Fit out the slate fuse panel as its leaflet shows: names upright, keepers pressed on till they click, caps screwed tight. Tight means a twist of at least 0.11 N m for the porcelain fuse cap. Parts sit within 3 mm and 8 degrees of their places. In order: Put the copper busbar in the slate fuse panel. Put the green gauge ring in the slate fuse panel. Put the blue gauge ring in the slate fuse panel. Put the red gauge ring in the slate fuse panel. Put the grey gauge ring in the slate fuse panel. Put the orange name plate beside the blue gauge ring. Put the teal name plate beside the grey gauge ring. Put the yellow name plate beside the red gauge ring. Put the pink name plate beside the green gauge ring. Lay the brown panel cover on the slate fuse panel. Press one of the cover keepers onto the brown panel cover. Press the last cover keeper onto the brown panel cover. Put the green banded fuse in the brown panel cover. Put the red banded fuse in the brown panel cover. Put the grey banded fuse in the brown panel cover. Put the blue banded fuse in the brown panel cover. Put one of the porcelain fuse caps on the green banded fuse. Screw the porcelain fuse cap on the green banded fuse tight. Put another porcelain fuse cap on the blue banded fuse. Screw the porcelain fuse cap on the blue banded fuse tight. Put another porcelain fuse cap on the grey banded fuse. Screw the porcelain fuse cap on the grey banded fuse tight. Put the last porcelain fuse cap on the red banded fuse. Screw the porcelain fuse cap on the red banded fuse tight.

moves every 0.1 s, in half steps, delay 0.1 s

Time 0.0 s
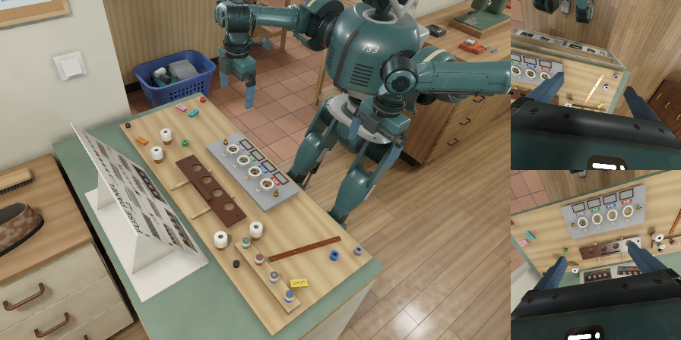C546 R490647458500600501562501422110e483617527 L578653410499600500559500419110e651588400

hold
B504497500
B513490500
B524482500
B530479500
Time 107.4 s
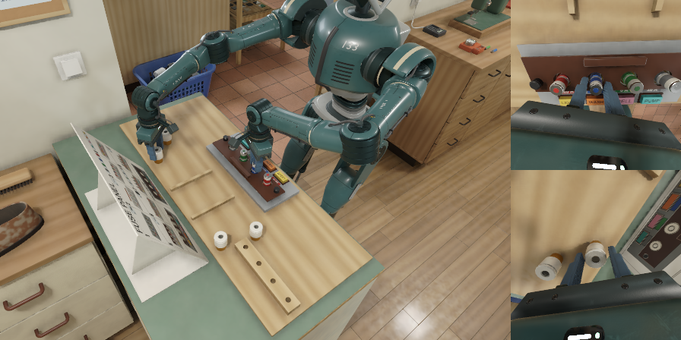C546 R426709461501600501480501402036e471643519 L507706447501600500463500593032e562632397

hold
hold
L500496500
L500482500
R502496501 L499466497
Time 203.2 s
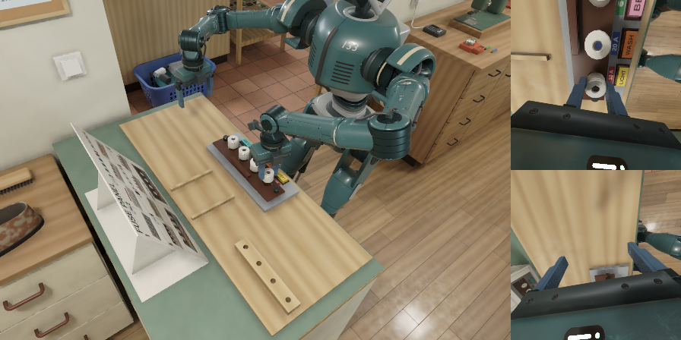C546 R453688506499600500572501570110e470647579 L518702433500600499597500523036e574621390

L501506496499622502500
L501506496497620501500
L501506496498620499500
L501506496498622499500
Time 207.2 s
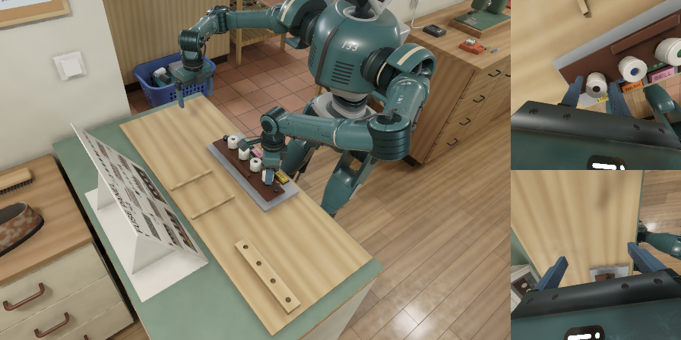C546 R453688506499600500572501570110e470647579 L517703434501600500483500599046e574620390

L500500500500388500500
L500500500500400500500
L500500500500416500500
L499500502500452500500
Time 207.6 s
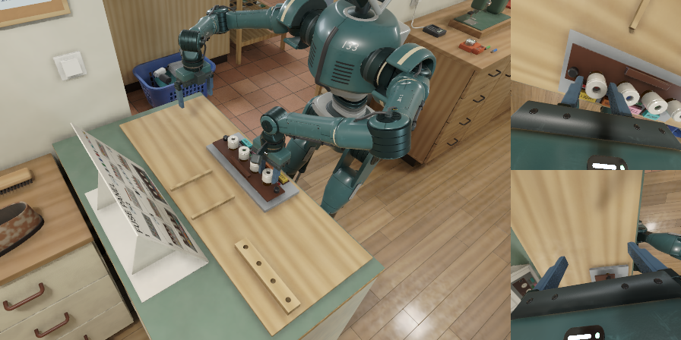C546 R453688506499600500572501570110e470647579 L515703433500600501420500560046e574620390

hold
L500500500500498500500
hold
L500500500500500500486
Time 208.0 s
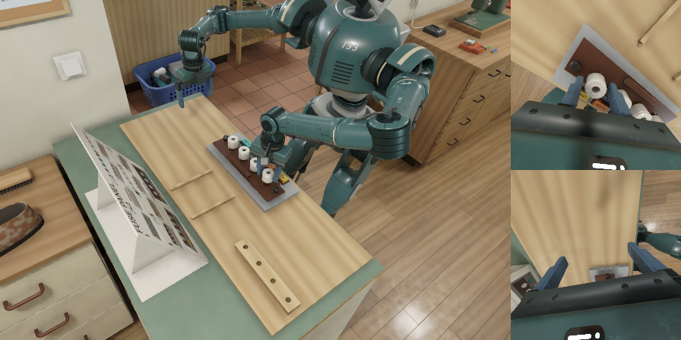C546 R453688506499600500572501570110e470647579 L515703433500600501412500548046e573620390

L500500500
hold
hold
L500500500500506500500
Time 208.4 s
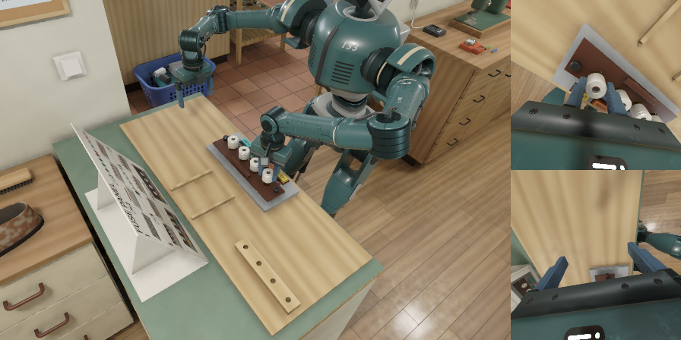C546 R453688506499600500572501570110e470647579 L515703433500600501412500548036e573620390

L500500500500532500494
L500500500500562500500
L500500500500590500500e499494502
L500500500500606500500
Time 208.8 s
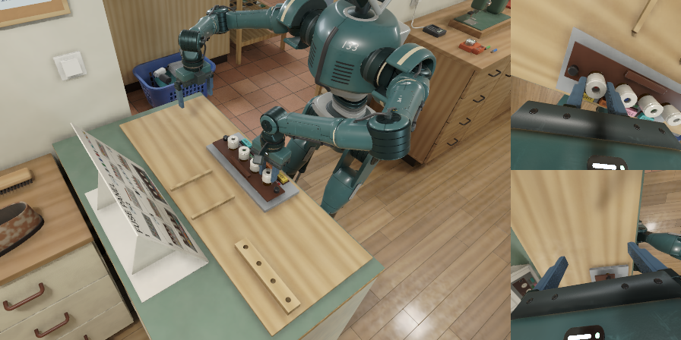C546 R453688506499600500572500570110e470647579 L516703434501600501438500578036e573620390

L500500500500612500500
L500500500500614500500
L501500498500614500500
L501500498500614500500
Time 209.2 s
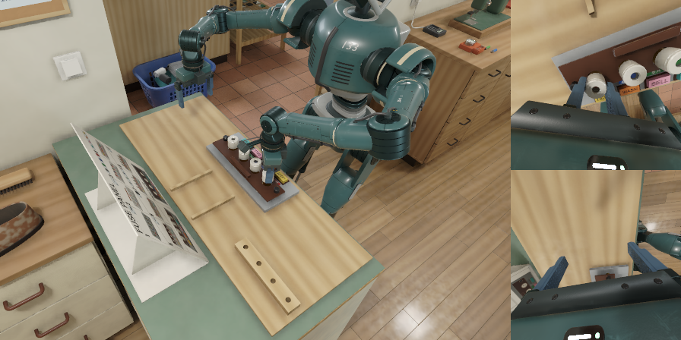C546 R453688506499600500572500570110e470647579 L517703434501600500514500599035e574621390

L501500498500614500500e499494502
L501500498500614500500
L501500498500614500500
L501500498500616500500
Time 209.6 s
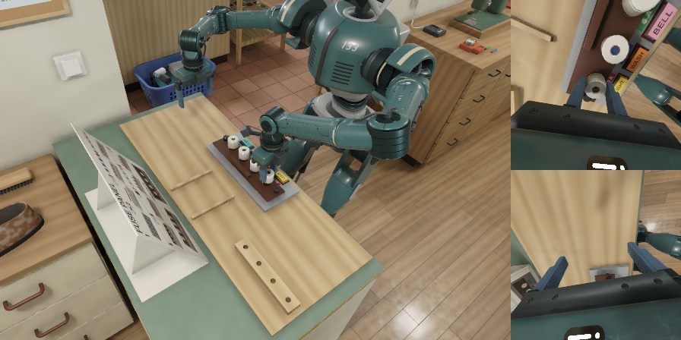C546 R453688506499600500572500570110e470647578 L518703434501600499581500558035e574621390

L499500497500614500500
L499500497500612500500
L499500497499614502500e500498500
L499500497499616502500
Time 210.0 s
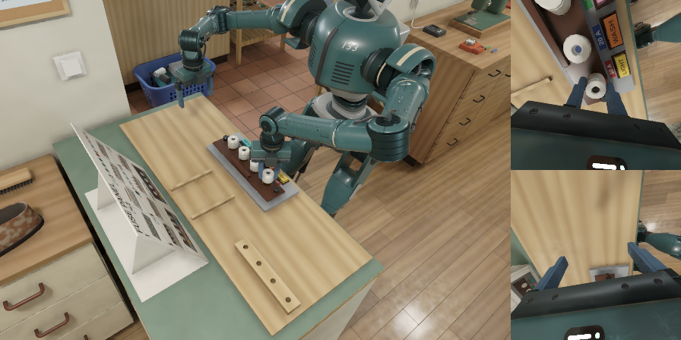C546 R453688506499600500572501570110e470647578 L519703433500600499598500479036e574622390

L499500497500612500500
L499500497500614500500
L499500497500614500500e499494502
L499500497500616500500
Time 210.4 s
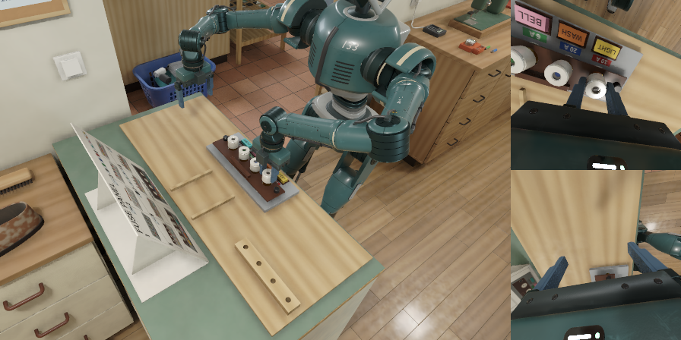C546 R453688506499600500572500570110e470647579 L518703431499600500552500415036e573622390

L499500497499614502500
L499500497499612502500
L499500497500600500500
L501502498500582500500
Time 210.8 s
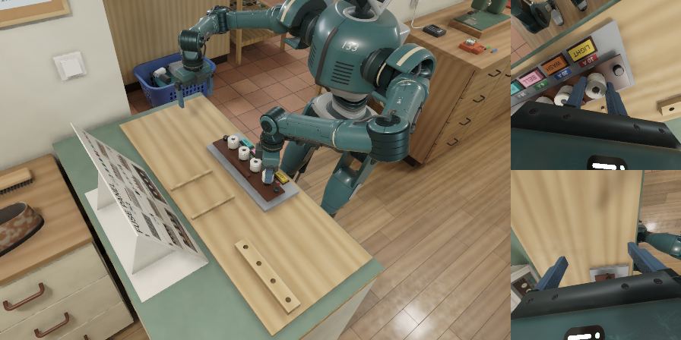C546 R453688506499600500572501570110e470647578 L517703431499600500478500403036e574622390

L501500498500550500500
L501500498500520500500
hold
hold
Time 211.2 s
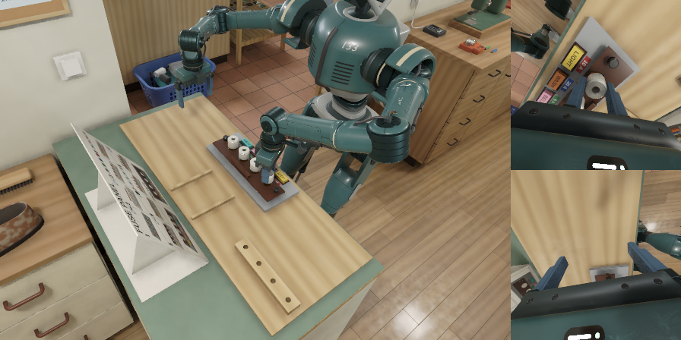C546 R453688506499600500572501570110e470647578 L516703431499600501456500410035e574623390

L501500498500500500514
L501500498500500500511
hold
hold
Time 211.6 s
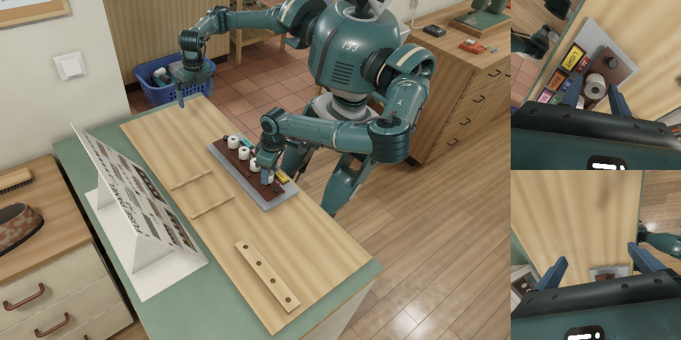C546 R453688506499600500572501570110e470647578 L517703431499600501456500410046e574623390

L499500502500494500500
L500500500500468500500e495492504
L500500500500436500500
L500500500500408500500
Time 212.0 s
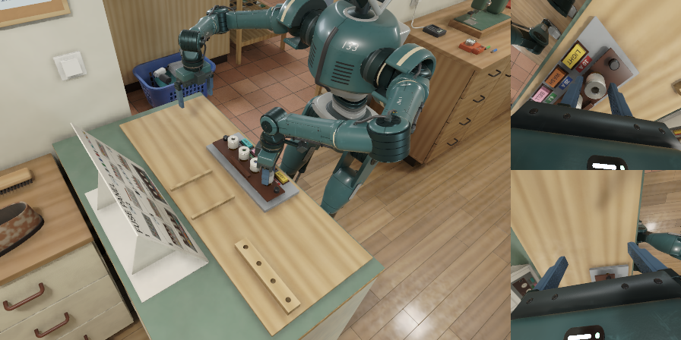C546 R453688506499600500572501570110e470647578 L517703431499600500477500403046e574621390

L499500502500394500500
L500500500500388500500
L500500500500386500500e500498500
L500500500500386500500
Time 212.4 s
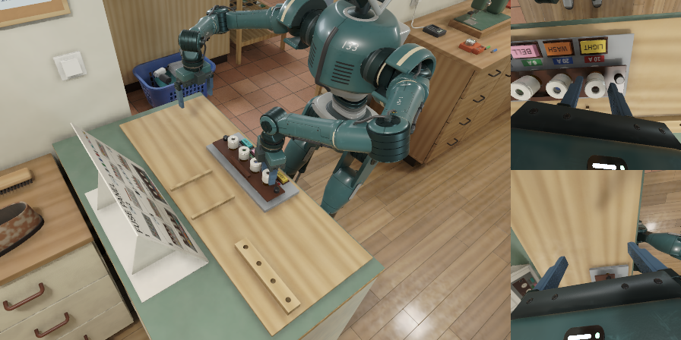C546 R453688506499600500572500570110e470647578 L518703431499600499552500415046e574622390

L500500500500386500500
L500500500500386500500e500498500
L498500499500386500500
L500500500500386500500
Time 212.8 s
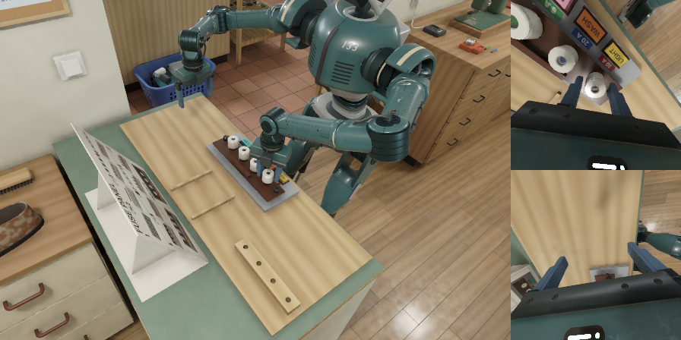C546 R453688506499600500572501570110e470646579 L519703432500600499598500480046e573622390

L500500500500386500500e499494502
L500500500500386500500
L500500500500386500500
L500500500500386500500
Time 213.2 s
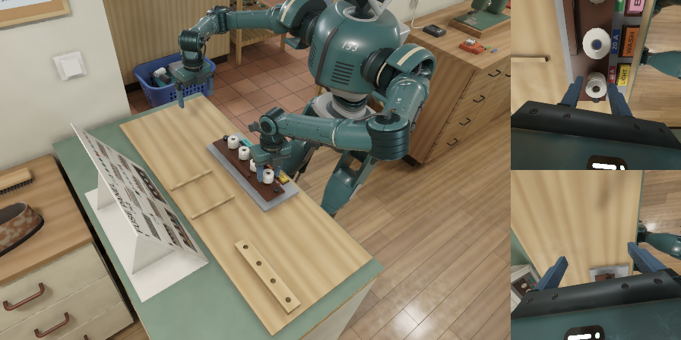C546 R453688506499600500572500570110e470647578 L518703433501600499582500558046e573621390

L501500498499386502500
L501500498499388502500
L500500500500388500500e500496500
L500500500500386500500
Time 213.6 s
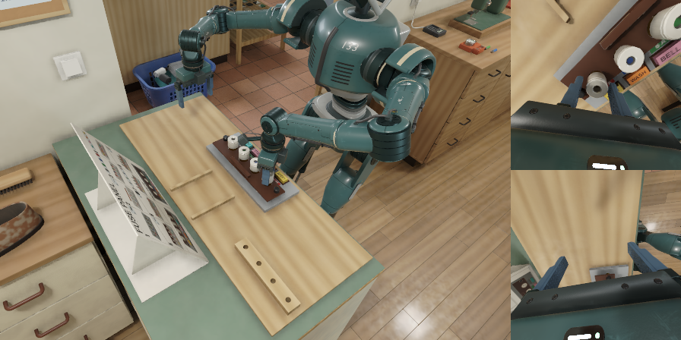C546 R453688506499600500572501570110e470647579 L517703434501600500514500599046e574621390

L499500502500386500500
L500502500500386500500e500498500
L500500500500388500500
L500500500500398500500
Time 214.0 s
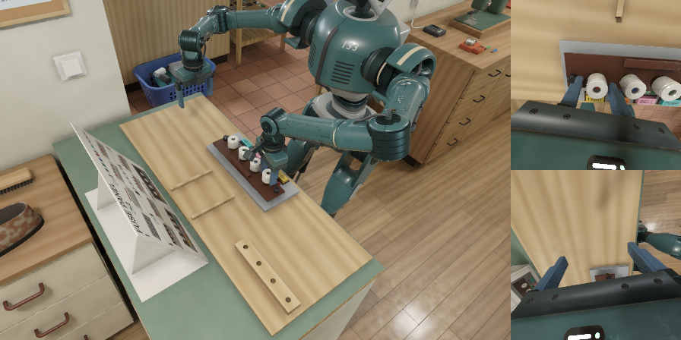C546 R453688506499600500572500570110e470646579 L516703433501600501438500578046e574621390

L499500502500416500500
L500500500500452500500
L500500500500482500500
L500500500
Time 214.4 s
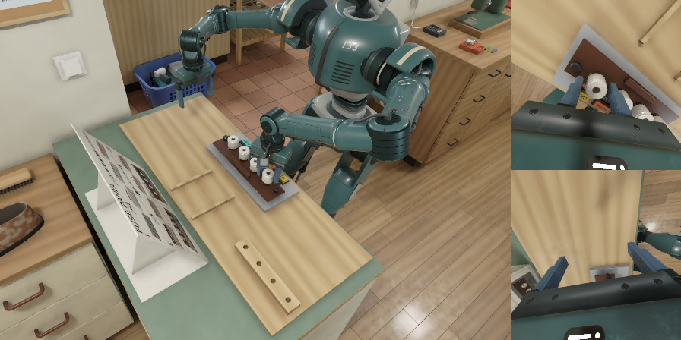C546 R453688506499600500572500570110e470646579 L515703433501600501412500548046e574621390

hold
L500500500500502500485
hold
L500500500500500500500
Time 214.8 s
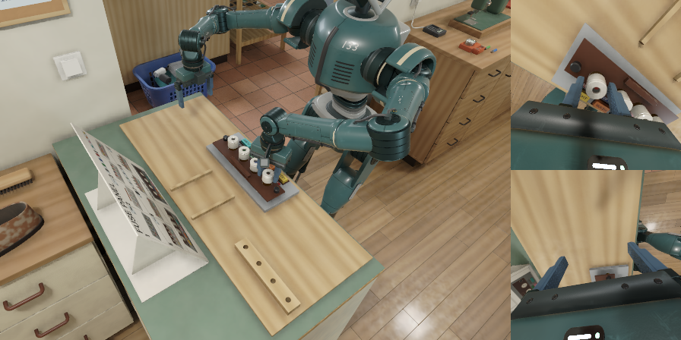C546 R453688506499600500572501570110e470646579 L515703433500600501413500549036e574621390

hold
L501500498500504500500
L503500499500532500494e499494502
L503500499500564500500
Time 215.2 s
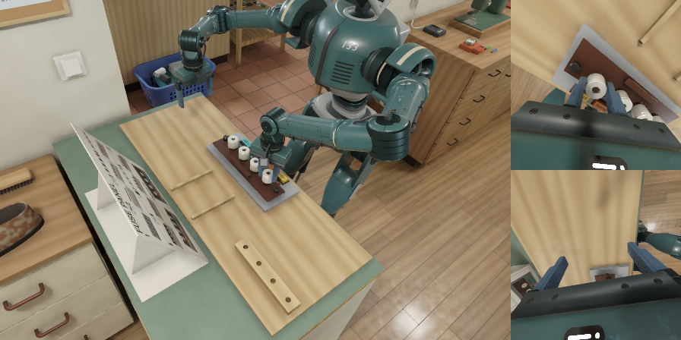C546 R453688506499600500572501570110e470646579 L515703433500600501417500555035e574621390

L503500499500592500500
L503500499500606500500
L503500499500614500500
L503500499500616500500e499494502
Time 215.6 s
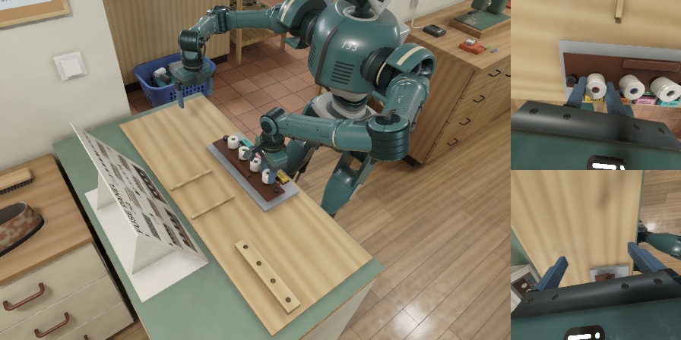C546 R453688506499600500572500570110e470646579 L516704434501600500473500596035e574622390

L504500498500616500500
L504500498500614500500
L504500498498614499500
L502500497498614499500
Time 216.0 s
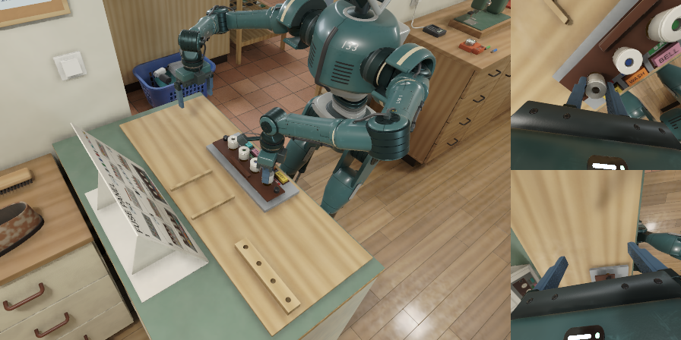C546 R453688506499600500572500570110e470647579 L517704434501600500551500586035e573621390

L502500497500616500500
L502500497500616500500e504498498
L503500495500616500500
L503498495498616499500
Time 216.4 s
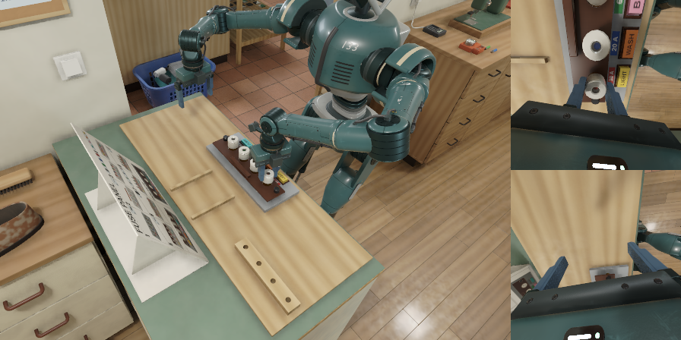C546 R453688506499600500572501570110e470647579 L518704433500600500598500522035e574622390

L501498496497616501500
L501498496497616501500e500496500
L501498496499616502500
L501498496500616500500
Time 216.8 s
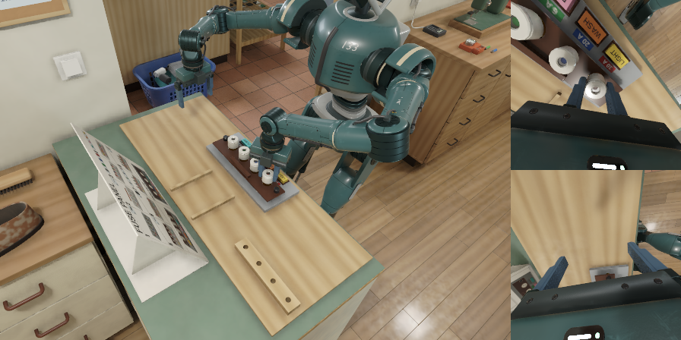C546 R453688506499600500572501570110e470647578 L519704432499600499582500443035e574622390

L499498497500614500500e500498500
L499498497500614500500
L499498497499616502500
L499498497499614502500
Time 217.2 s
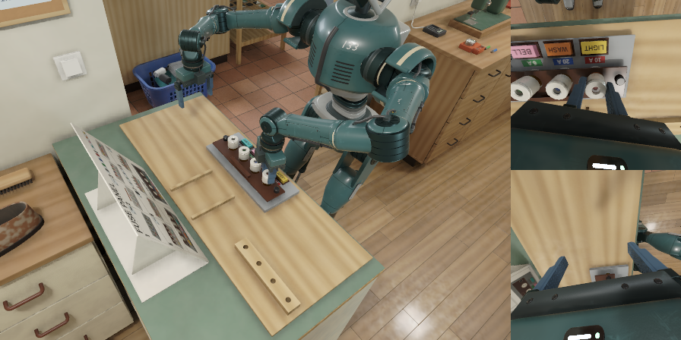C546 R453688506499600500572501570110e470646578 L517704431499600500514500401035e574622390

L499500497500602500500e499494502
L499498497500584500500
L499498497500548500500
L498498499500518500500
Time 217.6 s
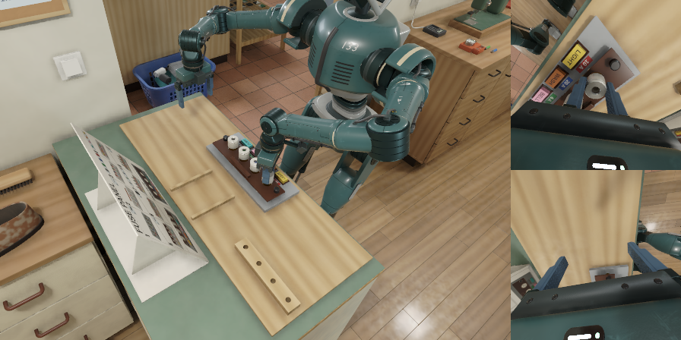C546 R453688506499600500572500570110e470647578 L516704431499600501458501409035e574622390

hold
hold
L498498499500500500514
L499498497500500500511
hold
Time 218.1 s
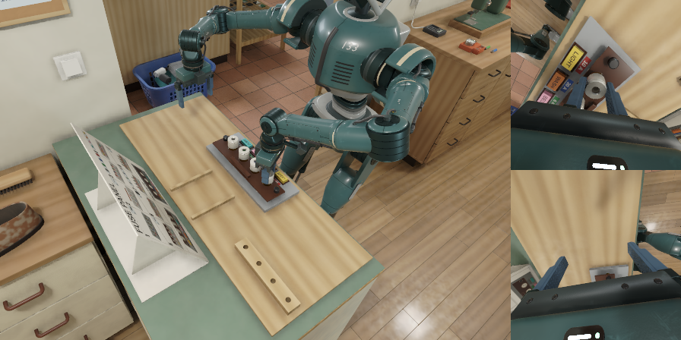C546 R453688506499600500572501570110e470647578 L516704431499600501456500410043e574622390

hold
L501500503500494500500
L501500503500468500500
L500500500500436500500
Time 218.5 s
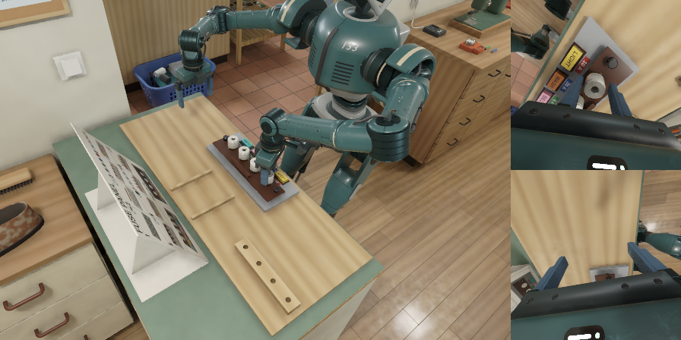C546 R453688506499600500572501570110e470647578 L516704431499600501459500409046e574622390

L500502500500410500500
L500502500500394500500
L500500500500388500500e500496500
L500498500500386500500
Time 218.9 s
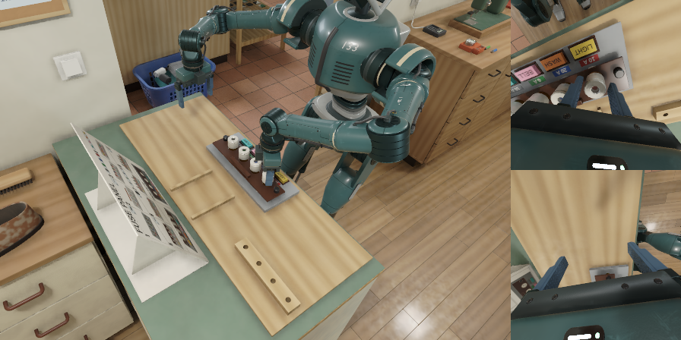C546 R453688506499600500572500570110e470647578 L518704431499600500524500403046e574622390

L500500500500388500500
L500502500500386500500
L499500497500384500500e499494502
L498500499500384500500
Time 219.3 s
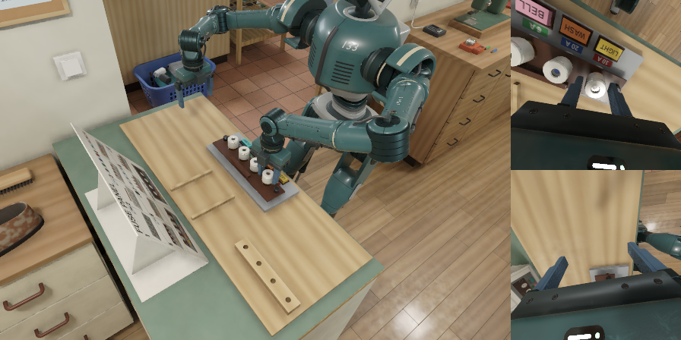C546 R453688506499600500572500570110e470647579 L519704432499600499587500451046e574622390

L500498500500386500500
L502500501500386500500
L500500500500386500500
L500500500500386500500
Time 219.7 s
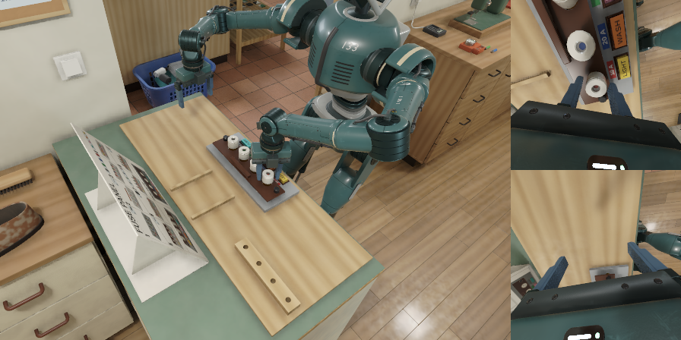C546 R453688506499600500572501570110e470647578 L519704433500600499595500530046e574622390

L500500500500386500500e500496500
L500500500500386500500
L500500500500386500500
L500502500500386500500e500500500
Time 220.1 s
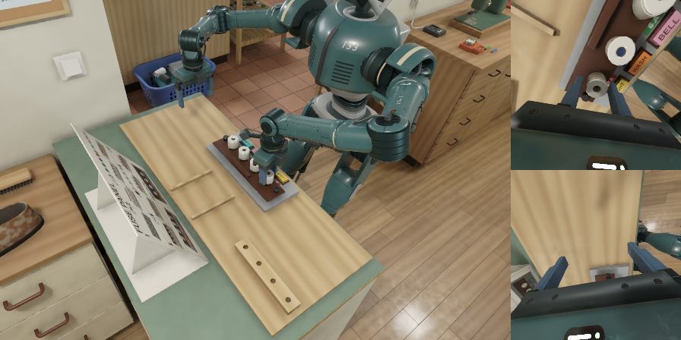C546 R453688506499600500572501570110e470646579 L517704434501600499543500590046e574622390

L502502501500386500500
L501500503500386500500
L499500502500384500500e500498500
L498500499500388500500
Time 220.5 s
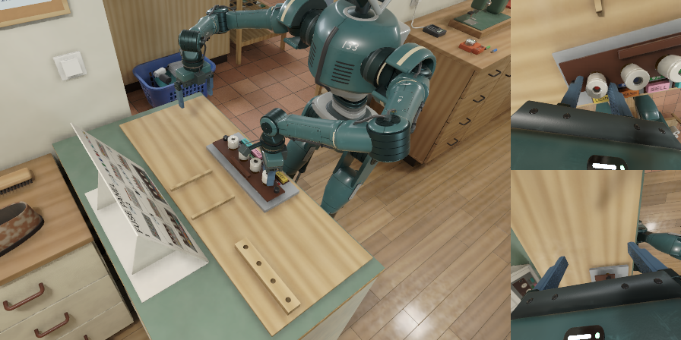C546 R453688506499600500572500570110e470647579 L516704434501600501463500593046e574622390

L500500500500402500500
L500500500500416500500e500496500
L500500500500450500500
L500500500500482500500
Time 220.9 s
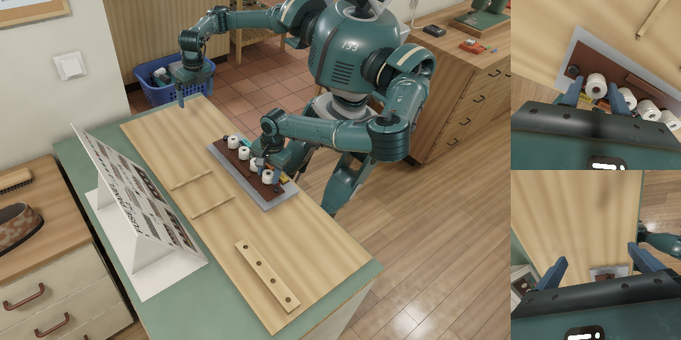C546 R453688506499600500572501570110e470646579 L515704433500600501414500551046e573621390

hold
hold
L500498500500500500484
hold
hold
